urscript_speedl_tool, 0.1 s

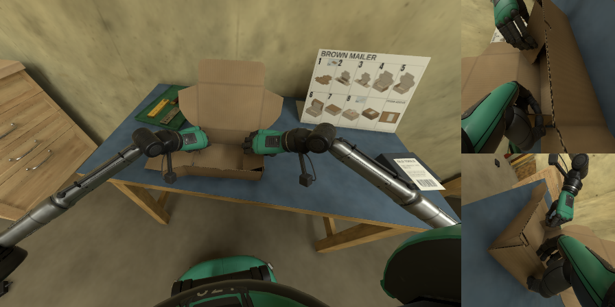R 104 418 346, -4 87 50, -99 -8 7, 44, tips 16 24 124, 20 85 125, 4 79 125, -13 74 121, -27 76 109. L -105 441 387, -5 84 53, -94 14 -30, 0, tips 17 -35 109, 20 -48 108, 7 -46 61, -10 -43 56, -22 -42 50. Base. Head -9 43. Camera 1276, 2 78 63, 100 -2 0

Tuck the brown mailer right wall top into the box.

speedl(in_tool([-0.008, 0.009, -0.019, -0.15, 0.14, -0.02]), a=5) # right
rq_move(189) # right
set_thumb([0.000, 0.000, 0.000]) # right
set_index([0.000, 0.000, 0.000]) # right
set_middle([0.000, 0.000, 0.000]) # right
set_ring([0.000, 0.000, 0.000]) # right
set_little([0.000, 0.000, 0.000]) # right
speedl(in_tool([-0.015, -0.004, -0.009, 0.00, 0.00, 0.00]), a=5) # left
rq_move(255) # left
set_thumb([0.000, 0.000, 0.000]) # left
set_index([0.000, 0.000, 0.000]) # left
set_middle([0.000, 0.000, 0.000]) # left
set_ring([0.000, 0.000, 0.000]) # left
set_little([0.000, 0.000, 0.000]) # left
set_base([0.000, 0.000, 0.00])
set_head([0.00, 0.00])
